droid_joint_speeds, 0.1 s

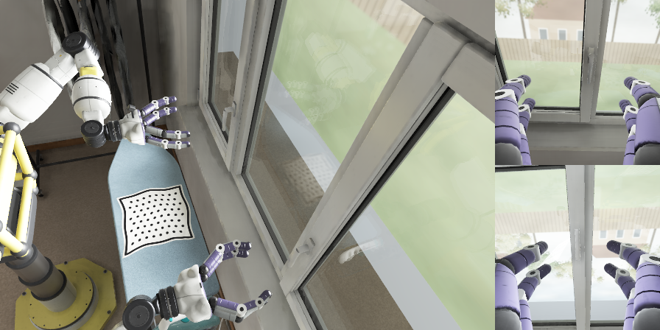R joints 70 75 -53 118 -155 42 154, 870 -541 1315, 100 7 1, -7 100 2, 130, tips 30 -78 235, 29 78 235, -29 78 235, -29 -78 235. L joints 120 35 -105 132 -158 95 15, 765 181 1315, 100 7 0, 7 -100 2, 202, tips 29 117 234, 29 -117 235, -29 -117 235, -29 117 234. Torso joints 582. Camera 617 -853 2259, 30 59 -75, 94 -30 14

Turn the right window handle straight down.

[-0.12, 0.25, 0.11, 0.27, 0.00, 0.02, 0.15, 0.26, 0.000, -0.037, 0.000, 0.000, 0.037, 0.004, 0.000, 0.037, 0.004, 0.000, -0.037, 0.004, 0.00, 0.00, 0.00, 0.01, 0.00, 0.01, 0.00, 0.00, 0.000, 0.000, 0.000, 0.000, 0.000, 0.000, 0.000, 0.000, 0.000, 0.000, 0.000, 0.000, 0.000]
